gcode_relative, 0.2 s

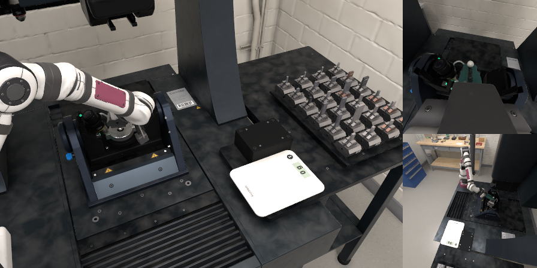R 357 377 174, -9 83 -54, 99 11 1, 7. Camera 267 -377 749, 31 66 -69, 91 -42 0

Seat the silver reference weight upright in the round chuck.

G91 G1 X-0.3 Y-0.6 Z-4.8 A0.1 B0.0 C-0.2 S0.0
